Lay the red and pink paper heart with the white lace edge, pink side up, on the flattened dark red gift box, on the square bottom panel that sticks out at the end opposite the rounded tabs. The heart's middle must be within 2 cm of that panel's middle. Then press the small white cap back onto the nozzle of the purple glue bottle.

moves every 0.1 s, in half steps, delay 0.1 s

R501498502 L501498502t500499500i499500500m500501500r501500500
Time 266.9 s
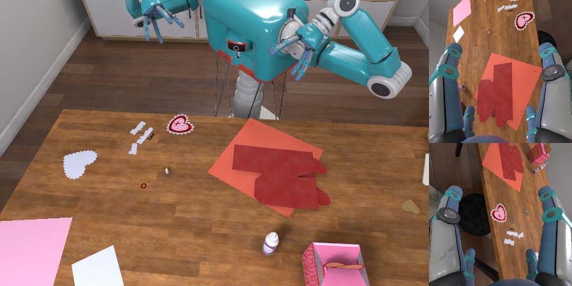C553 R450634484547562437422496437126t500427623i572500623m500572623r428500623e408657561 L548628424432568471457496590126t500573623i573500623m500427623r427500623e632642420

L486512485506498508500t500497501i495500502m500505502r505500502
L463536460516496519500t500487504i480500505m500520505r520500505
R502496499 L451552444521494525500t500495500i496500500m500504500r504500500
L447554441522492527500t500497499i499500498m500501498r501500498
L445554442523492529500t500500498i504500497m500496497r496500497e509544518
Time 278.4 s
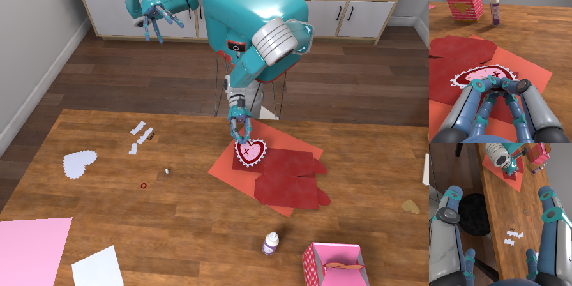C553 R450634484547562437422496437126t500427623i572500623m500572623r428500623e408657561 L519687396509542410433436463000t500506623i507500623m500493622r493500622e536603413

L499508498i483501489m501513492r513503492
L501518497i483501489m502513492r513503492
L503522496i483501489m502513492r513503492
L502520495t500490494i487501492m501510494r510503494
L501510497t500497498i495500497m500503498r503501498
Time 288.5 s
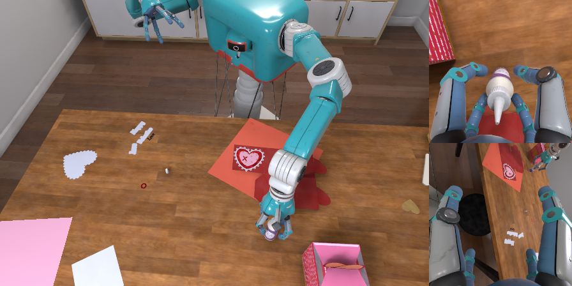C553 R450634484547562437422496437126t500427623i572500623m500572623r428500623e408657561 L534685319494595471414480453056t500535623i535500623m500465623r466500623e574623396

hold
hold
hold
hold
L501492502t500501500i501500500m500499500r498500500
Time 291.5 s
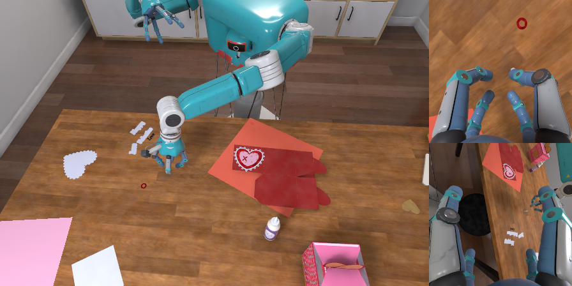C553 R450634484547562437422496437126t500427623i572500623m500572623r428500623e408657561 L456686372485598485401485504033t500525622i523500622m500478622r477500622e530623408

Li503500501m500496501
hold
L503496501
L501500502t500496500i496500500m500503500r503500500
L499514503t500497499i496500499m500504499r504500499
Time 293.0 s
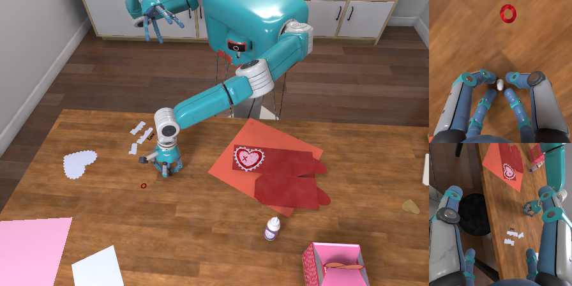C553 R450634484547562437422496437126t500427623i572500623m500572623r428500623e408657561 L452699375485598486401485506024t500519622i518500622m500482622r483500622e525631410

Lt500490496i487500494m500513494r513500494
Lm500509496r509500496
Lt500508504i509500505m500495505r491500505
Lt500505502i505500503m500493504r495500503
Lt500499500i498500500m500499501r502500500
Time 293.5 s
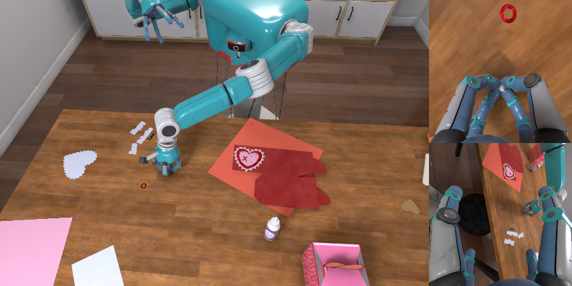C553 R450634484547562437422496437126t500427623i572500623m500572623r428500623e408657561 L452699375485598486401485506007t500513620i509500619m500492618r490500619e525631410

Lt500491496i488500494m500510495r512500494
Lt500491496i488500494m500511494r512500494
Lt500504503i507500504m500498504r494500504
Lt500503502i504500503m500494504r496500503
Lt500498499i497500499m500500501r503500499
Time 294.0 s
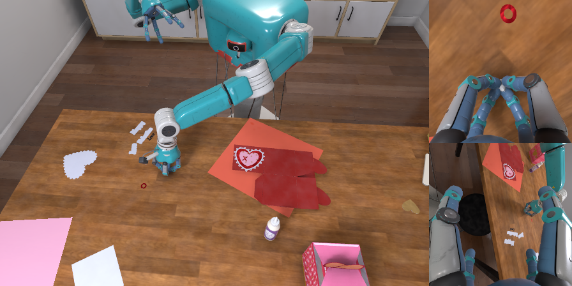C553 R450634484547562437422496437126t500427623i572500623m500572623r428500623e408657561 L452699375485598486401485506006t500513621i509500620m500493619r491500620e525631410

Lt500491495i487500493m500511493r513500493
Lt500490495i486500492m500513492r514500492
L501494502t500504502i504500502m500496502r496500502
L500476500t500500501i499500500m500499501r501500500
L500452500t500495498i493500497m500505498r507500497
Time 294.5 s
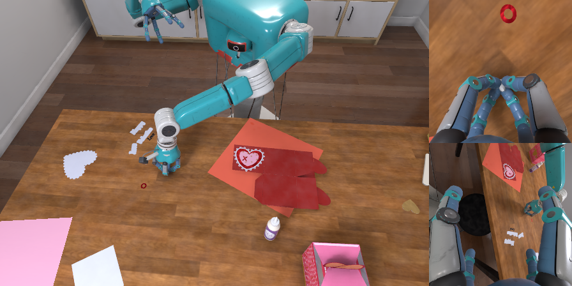C553 R450634483547562437422496437126t500427623i572500623m500572623r428500623e408657561 L452699375485598486401486506007t500513621i509500621m500492620r490500621e526630410

L503430501t500492496i488500493m500512493r512500493
L501424502
L501448502t500492496i489500494m500510495r512500494
Li490500495m500508496r511500494
hold
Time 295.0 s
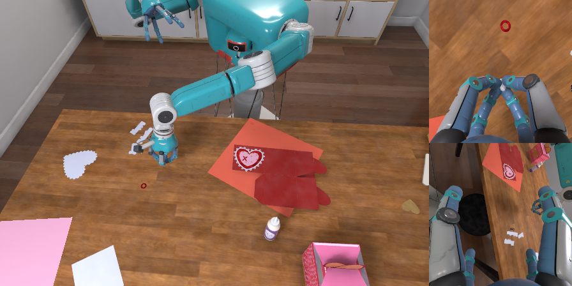C553 R450634484547562437422496437126t500427623i572500623m500572623r428500623e408657561 L452684375485598486401485506004t500512621i507500620m500495619r491500620e527623411

hold
hold
hold
L537482476500492500500
L574466451500482500500
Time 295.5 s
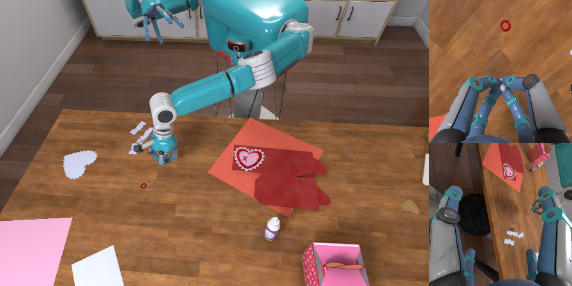C553 R450634484547562437422496437126t500427623i572500623m500572623r428500623e408657561 L453684375485598486401486506004t500512621i507500621m500494620r491500621e527623411

L591460441498478501500
L587464445500478500500
L587462445500478500500e562472481
L589462444500478500500
L586462443500478500500
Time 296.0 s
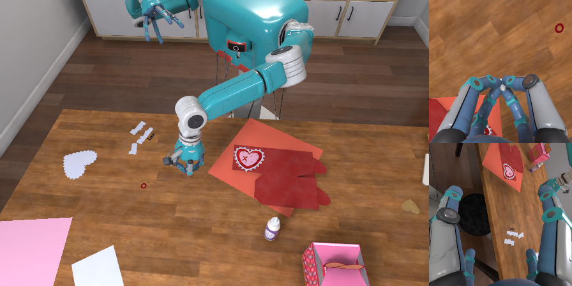C553 R450634483547562437422496437126t500427623i572500623m500572623r428500623e408657561 L477675358488598483402485485004t500512621i507500621m500494620r491500621e545615403

L586462443500478500500i490501494r512501493
L586462443500478500500i490501494r512501493
L587462445500478500500i490501494r512501493
L585462446499478498500i490501494r511501493
L587464445499478498500i490502494r511502493
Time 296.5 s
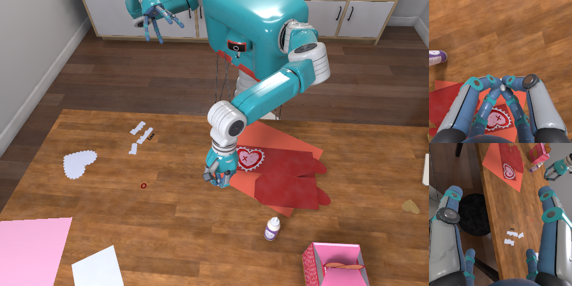C553 R450634484547562437422496437126t500427623i572500623m500572623r428500623e408657561 L503664341492598481408485463004t500512622i507500621m500494620r492500621e560612400

L587468445500480500500i490502494m499508495r511502493
L585474446500484500500i490502494m499508495r511502493
L580484449500490500500i490502494m499508495r511502493
L578494449500494500500i490502494m499508495r511502494
L574500451i490502494r511502494
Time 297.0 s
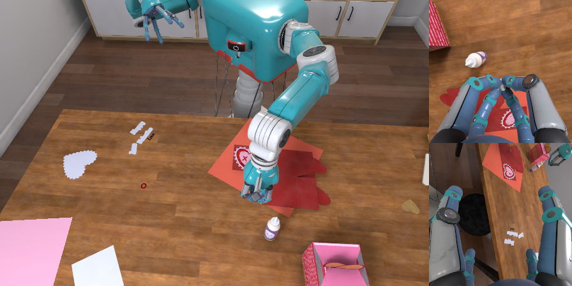C553 R450634484547562437422496437126t500427623i572500623m500572623r428500623e408657561 L523659327494598480414485452004t500512622i507500621m500495620r492500621e564614399

L568502456t500491495i490502494m499508496r511502494
L544502472i490502494r511502493
L517500490i490502494r511502493
Li490502494m499508495r511502493
L501496502i490502494m499508495r511502493
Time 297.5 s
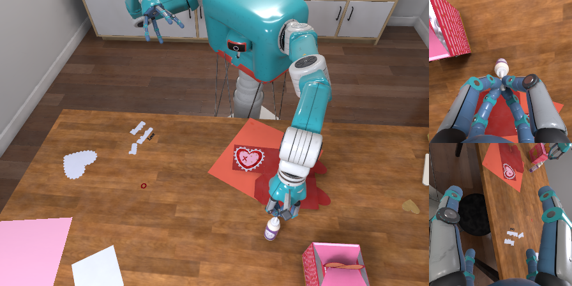C553 R450634483547562437422496437126t500427623i572500623m500572623r428500623e408657561 L535660319494598480414485451004t500512622i507500621m500495620r492500621e561620398

Li490503494m499508495r511503494
Li490503494m499508495r511503494
L501508502503500505500i490503494m499508495r511503494
L503522501505500511500i490503494m499507495r511503493
L504528500504500509500i490503494m499507495r511503493
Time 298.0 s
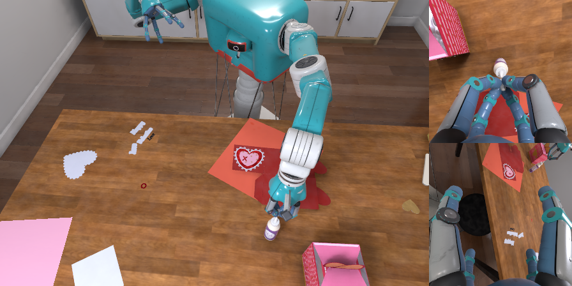C553 R450634484547562437422496437126t500427623i572500623m500572623r428500623e408657561 L535662319492598481414484451004t500512622i507500621m500495620r492500621e561620398

L503524501i490503494m499507496r511503493
L501520502501500502500i490503494m499507496r511503493
L500520500i490503494m499507496r511503494
L502518499i490503494m499507496r511503494
L502514499i490503494m499507496r511503494
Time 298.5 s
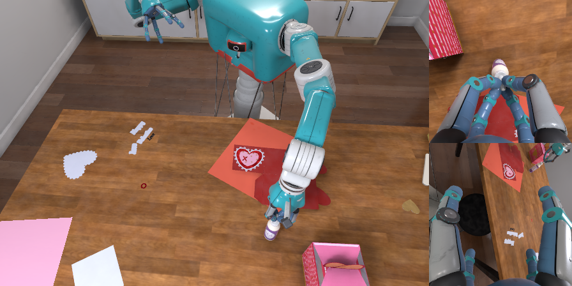C553 R450634483547562437422496437126t500427623i572500623m500572623r428500623e408657561 L535669319489598483415482451004t500512621i507500621m500494620r492500621e564623396

L503512501i490503494m499507496r511503493
L501516502i491503494m499507496r511503493
L500516500i491503495m499507497r511503494
Li490503494m499506497r511503494
Li490503494m499506497r510503494
Li490503494m499506496r510503494
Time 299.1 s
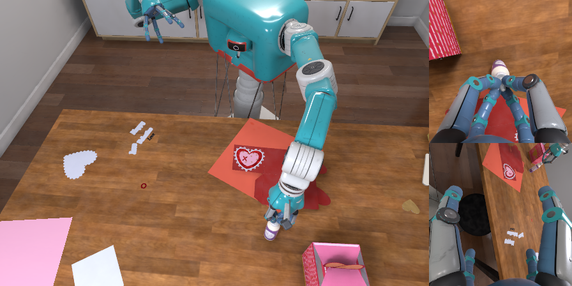C553 R450634484547562437422496437126t500427623i572500623m500572623r428500623e408657561 L535671319488598482415481451004t500512621i507500620m500495620r492500620e566624396

Li490503494m499506496r510503494
L503504501i490504495m499506497r510504495
L503498501i490504495m499506498r510504495
L502492499t500490495i490504495m499506498r511504495
L500486500t500490494i491504495m499506497r511504494
L501486502i491504494m499506496r511504493
Li490504494m499507496r511504493
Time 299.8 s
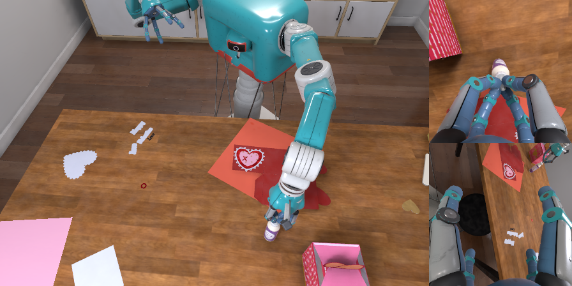C553 R450634483547562437422496437126t500427623i572500623m500572623r428500623e408657561 L535670319489598483415482451004t500512622i507500621m500494621r492500621e565624396

Li490504494m499507496r511504493
Li491504494m499506496r511504493
Li491504494m499506496r511504493
L500500500i491504494m499506496r511504493
L501504497i491504495m499506497r511504494
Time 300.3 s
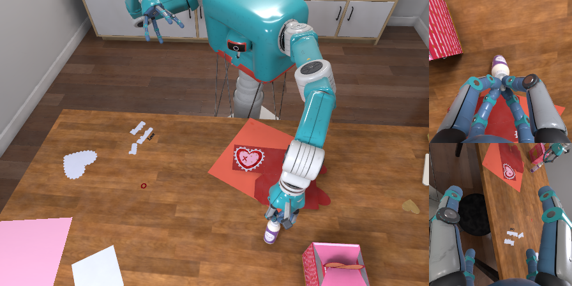C553 R450634483547562437422496437126t500427623i572500623m500572623r428500623e408657561 L535669319489598483415482451004t500512621i507500620m500494620r492500621e565623396

L499506494498500501500i491504495m499506497r511504494
L497504490496500500500t500491495i492503496m499505497r510503495
L498504492496500500500t500496498i497501498m500502499r504501498
Lt500501500i501500500m500499500r499500500
L502502499t500502500i502500500m500498500r498500500
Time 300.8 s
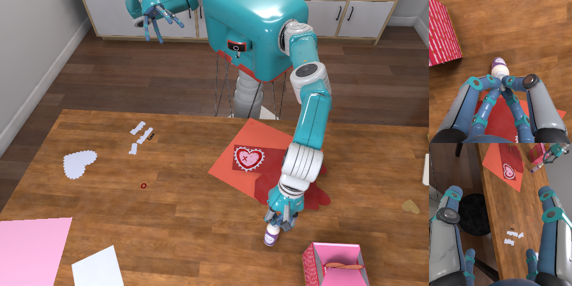C553 R450634484547562437422496437126t500427623i572500623m500572623r428500623e408657561 L535670317488597480415480451004t500512621i508500621m500494620r492500621e562625396

Lt500503500i503500500m500497500r497500500
Lt500503500i504500500m500495500r496500500
Lt500512500i514500501m500485501r486500501
Lt500513501i516500502m500482502r484500502
Lt500510501i514500502m500484503r486500502
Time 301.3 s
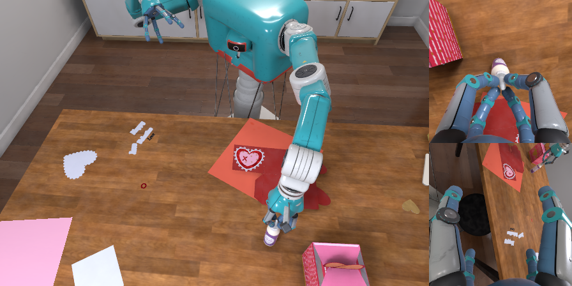C553 R450634483547562437422496437126t500427623i572500623m500572623r428500623e408657561 L535671317489597480415480451016t500518622i513500621m500488620r486500621e562626396

Li509500501m500490502
L503494501i505500501r495500501
L502472504496500502500m500497501
L503446505490500503500t500503500i504500500m500496500r496500500
L511444515486500502500t500505500i505500500m500495500r495500500e574440511
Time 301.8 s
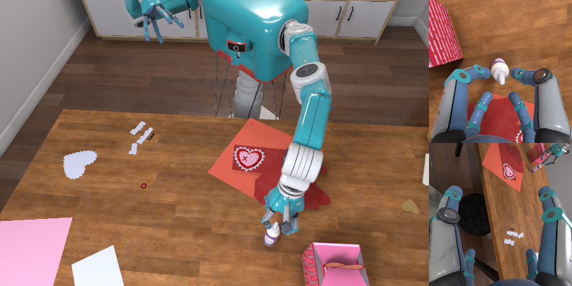C553 R450634483547562437422496437126t500427623i572500623m500572623r428500623e408657561 L535669317488597480415479451042t500528623i528500623m500473623r472500623e564624396

L516464528486502502500r496500500e591444518
L518478533487502502500
L519480535487502502500
L519480540484502503500t500505500i505500500m500495500r495500500
L528480553479504503500
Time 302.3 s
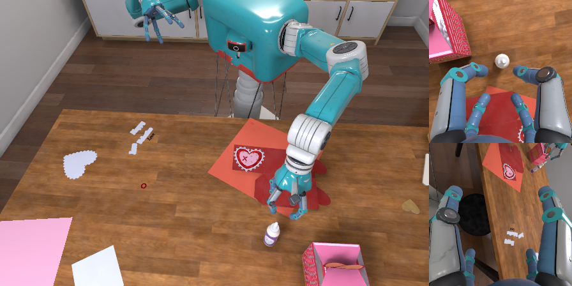C553 R450634483547562437422496437126t500427623i572500623m500572623r428500623e408657560 L538659323486593467415472455051t500533623i533500623m500468623r468500623e586612401

L535478568475506503500t500501500i501500500m500498500r498500500
L538476579471506505500t500506500i506500500m500493500r493500500
L540474587469506504500r494500500
L531478569475506503500
L514488533i503500500
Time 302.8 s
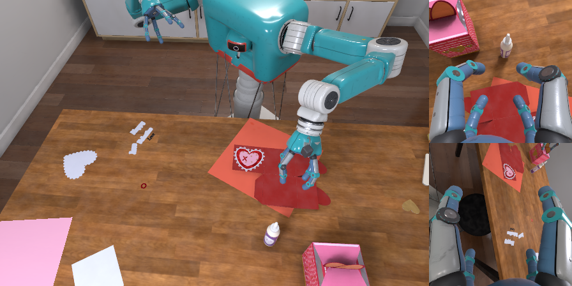C553 R450634484547562437422496437126t500427623i572500623m500572623r428500623e408657560 L548653344480580443415457469067t500541623i540500623m500460623r460500623e620620415

hold
hold
L503498501500500500500
hold
hold
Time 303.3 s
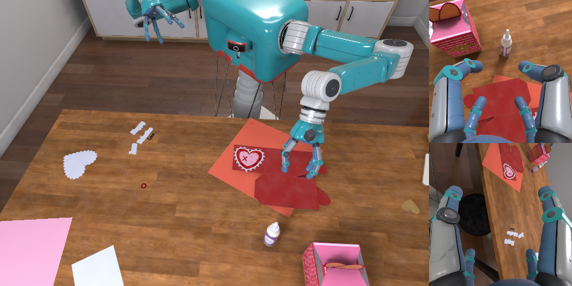C553 R450634484547562437422496437126t500427623i572500623m500572623r428500623e408657561 L549652346479578442415456471070t500542623i541500623m500458623r458500623e621620415

hold
hold
hold
hold
hold
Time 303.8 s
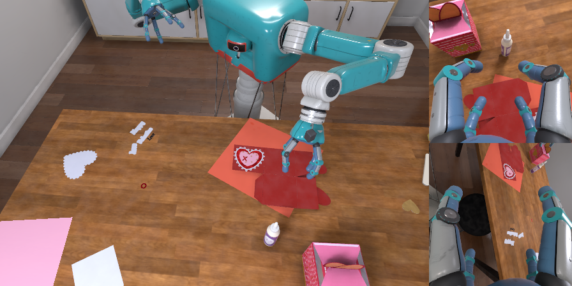C553 R450634484547562437422496437126t500427623i572500623m500572623r428500623e408657561 L549652346479579442415456471070t500542623i541500623m500458623r458500623e621620415

hold
hold
hold
hold
hold
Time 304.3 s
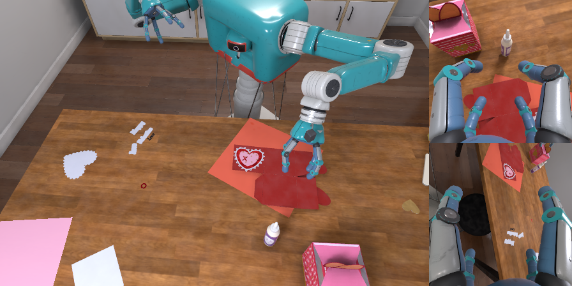C553 R450634484547562437422496437126t500427623i572500623m500572623r428500623e408657561 L549652346479579442415456471070t500542623i541500623m500458623r458500623e621620415

done
